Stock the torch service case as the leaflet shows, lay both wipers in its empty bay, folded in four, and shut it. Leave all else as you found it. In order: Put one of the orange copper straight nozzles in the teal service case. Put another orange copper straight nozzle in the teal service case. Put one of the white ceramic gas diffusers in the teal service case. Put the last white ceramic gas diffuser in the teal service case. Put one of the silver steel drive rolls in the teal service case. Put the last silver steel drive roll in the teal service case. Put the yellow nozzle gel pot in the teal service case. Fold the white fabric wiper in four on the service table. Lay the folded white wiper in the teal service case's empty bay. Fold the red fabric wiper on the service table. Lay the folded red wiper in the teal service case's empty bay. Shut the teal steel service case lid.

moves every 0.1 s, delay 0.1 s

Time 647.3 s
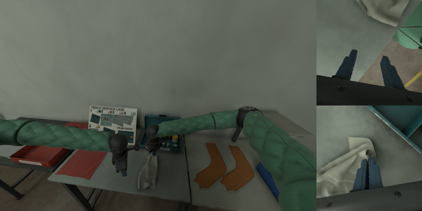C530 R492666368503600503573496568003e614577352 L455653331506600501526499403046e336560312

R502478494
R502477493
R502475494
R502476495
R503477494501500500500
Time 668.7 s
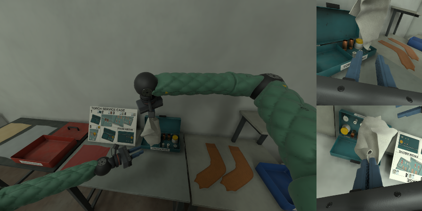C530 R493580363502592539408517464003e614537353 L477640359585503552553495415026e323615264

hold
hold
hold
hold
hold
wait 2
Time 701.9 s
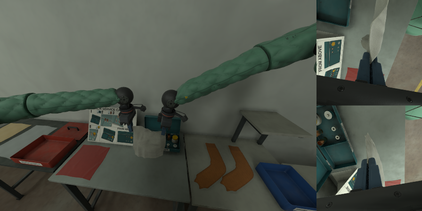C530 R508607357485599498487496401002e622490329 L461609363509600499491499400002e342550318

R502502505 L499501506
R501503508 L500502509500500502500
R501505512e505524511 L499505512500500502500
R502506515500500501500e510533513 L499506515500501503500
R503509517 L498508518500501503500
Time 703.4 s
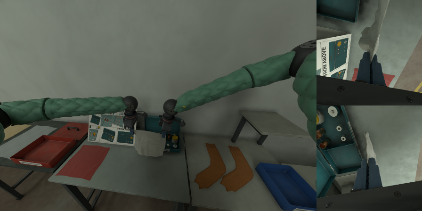C530 R509624368483599499488497401002e625508337 L458627374501600500491500400002e347554323

R498514483503500499500 L497514483502500500500
R497514482503500499500 L497514483503500499500
R497514481502500500500 L498515483
R498515481502500500500e500523509 L499515482502500500500
R498515483502500500500e503531510 L500515481502500500500
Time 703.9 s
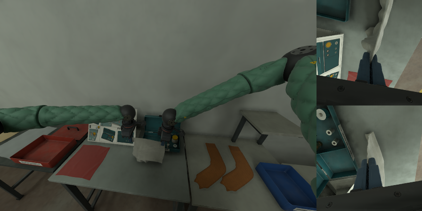C530 R507632359483599503488501401002e623512340 L457635366502600504491504400002e343559320

R498515483503501500500 L500516481503500500500
R498515482503501500500 L499515481503500500500
R498516481503500499500 L499515481503500499500
R498517482503500499500 L499516481503501499500
R497517483503500500500 L499516483503501500500
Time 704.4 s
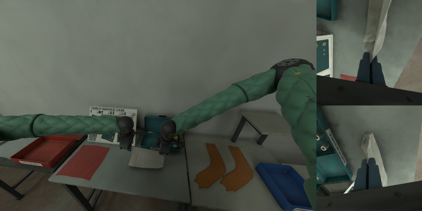C530 R506641350484598508488506401002e622522344 L456644356502600509491509401002e339564316

R497517482503500500500 L499517483503500500500
R499516482503500500500 L499516483503500500500
R500516482503500500500 L498515483503500499500
R500516481503500500500 L499516482503500499500
R499515481503500499500e489517509 L499515483503500500500
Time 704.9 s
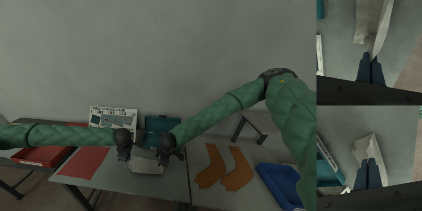C530 R504651342485598513487511401002e618531349 L455653348503599514491514401002e337570312

R499516481503500499500 L499515482503500500500
R499518482503500500500 L497517482503500500500
R500519483503500500500e490522507 L497518482503500500500
R500517482504500500500 L498518483503500500500e497510495
R499516482504500499500e496532506 L498517483503500500500
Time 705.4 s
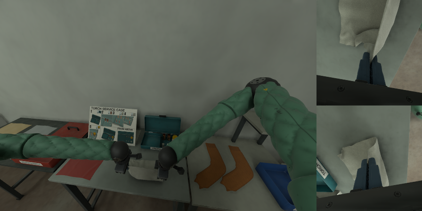C530 R504659334485597518488516402002e613541353 L454662340503598519491519402002e335576309

R499514484503500500500e503541501 L499515483503500499500
R499515484503500500500 L499514484503500499500
R500512485504500500500 L499511485504500500500
R499513483504500499500 L498512485504500500500
R499513483504500499500 L499512485504500500500
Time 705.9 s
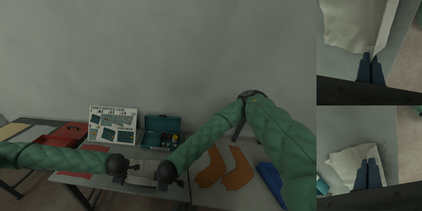C530 R503667325486596525488523403002e610556355 L452670331504597525491526404002e333581305

R499512485504500499500 L498511485504500500500e498508494
R499511488504500500500 L498510487504500499500
R500508489503500500500 L499508489503500499500
R500506491503500500500 L500507492502500500500
R501503494 L501503495502500500500
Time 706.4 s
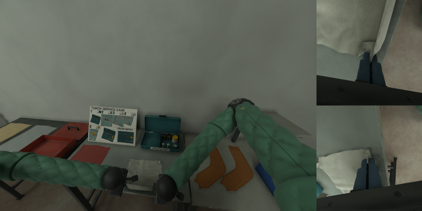C530 R502674318487594531488529405002e604568358 L451677326506595531492531405002e331587301

R501502496 L502502496
hold
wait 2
R501499499500500500515 L501499499500500500514
R501499500500500500507 L501499499500500500507
hold
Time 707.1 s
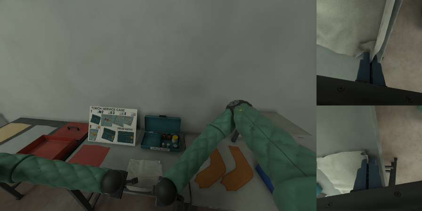C530 R502675317487594531488530405002e603570358 L451678324506595532492533406002e331589301

hold
hold
hold
hold
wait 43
R501499499500500500503 L501498499500500501503
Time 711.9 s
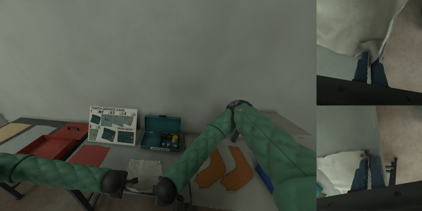C530 R502675317487594531488530405008e603570358 L451678324506595532492533406008e331589301

hold
R502499498500500500507 L501498499500500500509
R501499498 L501498498
hold
hold
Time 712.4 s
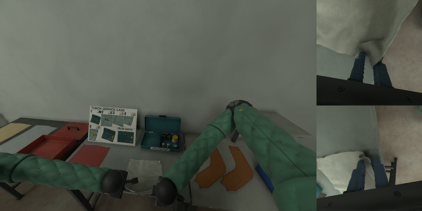C530 R502675317487594531488530405017e603570358 L451677324505595532492532406017e331589301

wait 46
R501498499501500500503 L501497499500500500503
R500496499500500500500 L500496498
R500494498499500500506 L500494497499500500506
R500492496497500500500 L501491496498500501500
R500490495496500501503 L501489495496500501503
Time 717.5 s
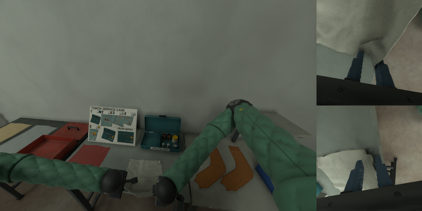C530 R502673317488594531488529405023e603569358 L451676324505595531492531405023e331588300

R499489495496500501500 L501489493496500501500
R499489496496500501506 L501489494496500501507
R499489497495500501500e505486498 L501488498496500501500
R500490501494500499507 L501488502494499500506
R501491505491499496500 L501490504492499499500
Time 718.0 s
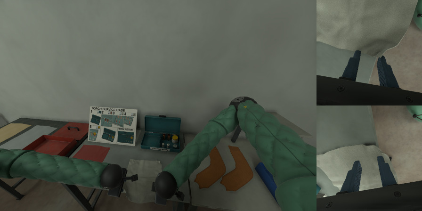C530 R501669315486596524488522403032e606565357 L451672322504597525491525404033e331585302

R503493508489498494506 L500493506490498499506
R502493511489497494500 L500491509489498499500
R502493513489497494500 L500491511489498499500
R503494513489498494500e496476500 L501493510489498499500
R502497514491499495504 L501496512491498499504
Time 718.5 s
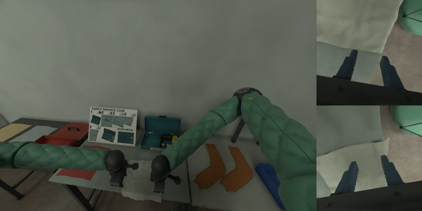C530 R501666321496600503493503400045e606554357 L451668326505600506495506400045e331580303

R501501516494499497500 L501500514495499500500e505496509
R501504517 L501503514
R503506518 L502505515
R503506517 L502505513500500500500
R502506514 L501506511
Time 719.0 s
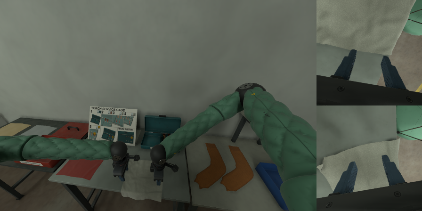C530 R502667330500600496494496400049e606548357 L451668333506600499496499400049e333577306

R501504509500500500504 L500505508500500500504
R501502505 L500502505
R501501502e497499501 L501500502
R501500500501500500497 L502499500500500500497
hold
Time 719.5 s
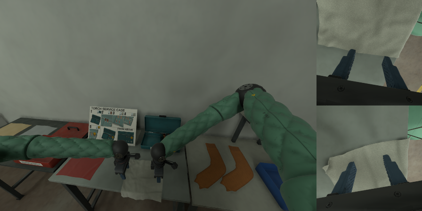C530 R502670334500600496494496400053e607549356 L451671337506600499496499400053e334579307

R501499499500500500500
hold
hold
hold
R501500498 L501501499
R501502498 L500503499
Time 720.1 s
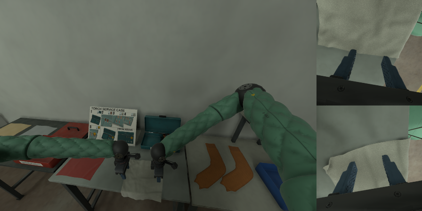C530 R502670334500600496494496400050e606549357 L451671337506600498496499400050e334579308

R501505499 L500506499500499500500
R502508500500499500500 L501508498
R502511499 L502512498501498500500
R502513498500499500500 L502515498
R502513499 L501514498500498500500
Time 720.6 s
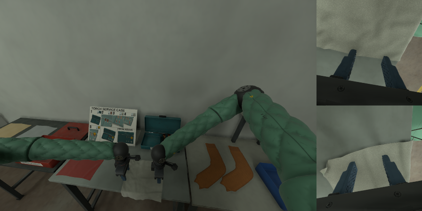C530 R503673334500600496495496400050e606552357 L451675337506600499498499400050e335581307

R503510500 L501511498
R503506500 L500507498
R502502499 L500503498
hold
R501500498500499500500 L501499499
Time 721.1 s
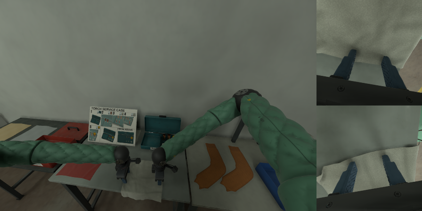C530 R503678334500600496496496400050e606556357 L451681336506600499500499400050e335584307

hold
R501499499
hold
R501500499 L501500499
R501501499 L501501499
R501502499 L501502499
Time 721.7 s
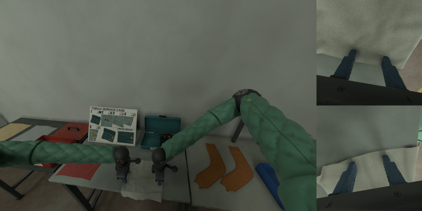C530 R503679334500600496496496400050e606556357 L451681336506600499500499400050e335584307

R501502499 L501502499
R501502499 L501502499
hold
hold
R501502499500500500490 L501502499500499500490
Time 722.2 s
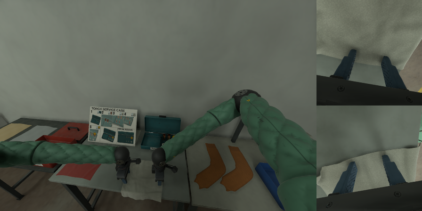C530 R503679335501600496496496400050e605556358 L451682337506600499500499400050e336585308

R501502499500500500490 L501502499500499500490
R501502499500500501494 L500502499500500500490
L500502499500500500497
hold
R501501499 L501501499
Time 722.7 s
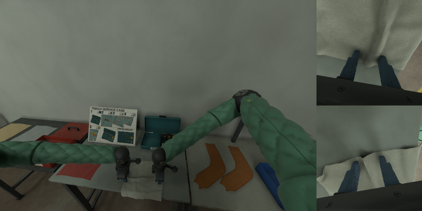C530 R503679335500600496497496400037e606556357 L451682337506600499500499400037e336585308

R501501499500500500490 L501501499500500500490
R501501499500500500490 L500501499500500500490
R501502499500500500497 L500502499500500500497
hold
R501501499500500500490 L501501499500500500490
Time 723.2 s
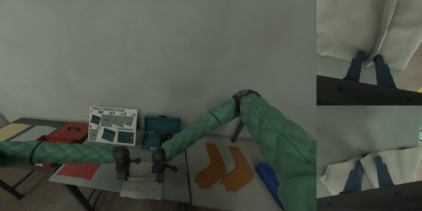C530 R503679335500600496497496400025e606556357 L451682337506600499500499400025e335585308

R501501499500500500490 L501501499500500500490
R501502499500501500497 L501502499500500500497
hold
R501501499500500500494 L501501498500500500493
R501501499500500500494 L501501498500500500493
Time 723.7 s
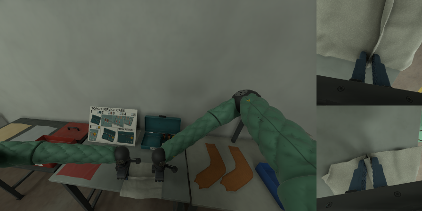C530 R503679335501600496496496400008e605557358 L451682337506600499500499400007e336585308

R501502499 L500502499
hold
hold
R501501499
hold
R501502499
hold
L501501499
hold
L500502499
R501501499
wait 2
R501502499
hold
L501501499
hold
L500502499
R501501499
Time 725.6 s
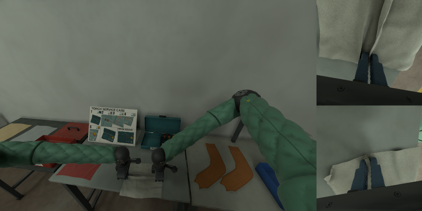C530 R503679335501600496496496400008e605557358 L451682337506600499500499400006e336585308

hold
R501502499
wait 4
R501501499
hold
R501502499
L501501499
hold
L501502499
R501501499
hold
R501502499
hold
hold
hold
R501501499
L500501499
R501502499
L501502499
hold
hold
hold
R501501499
hold
R501502499
L501501499
hold
hold
R501501499 L501502499
hold
hold
hold
L500501499
R501500499500500501500 L500500499
R501498499 L500499499
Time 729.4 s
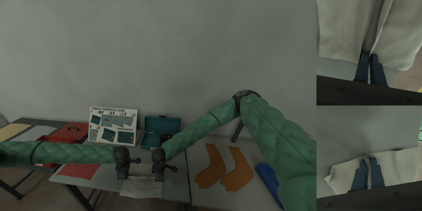C530 R503679335501600496496496400008e606557357 L451682337506600499500499400006e336585308

R501496499 L500496499
R501492499 L500493499501500500490
R501488500 L500490498
R501486501 L501487499500500500500
R502485502 L502484502
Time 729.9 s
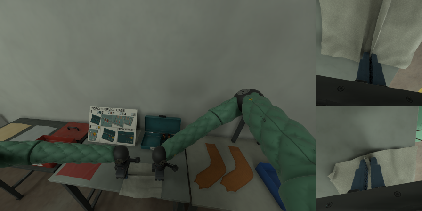C530 R503676335500600496496496400008e607555356 L451679336506600499500499400003e335584306

R502484503 L503482504
R501483504 L503482505500501500500
R501482506e504487498 L502481506
R501482506500501501500 L501481507
R501482508 L502482509500501500500e504490507
